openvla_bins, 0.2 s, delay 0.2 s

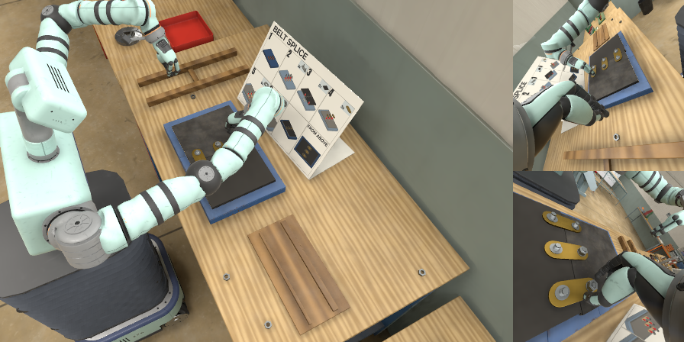R -61 -116 1251, 0 56 83, -92 -33 22, 19, tips 13 18 104, 13 62 105, 5 36 62. L -278 -315 1270, -2 55 83, -78 -53 34, 0, tips 11 -41 102, 17 -35 103, 3 -39 104. Base. Camera 1887, 0 -55 -83

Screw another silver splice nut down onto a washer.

128 128 128 128 128 128 27 128 130 128 128 125 128 128 128 128 128 128 128 128 128 128 0 128 128 128 128 128 128 128 128 128 128 128 128
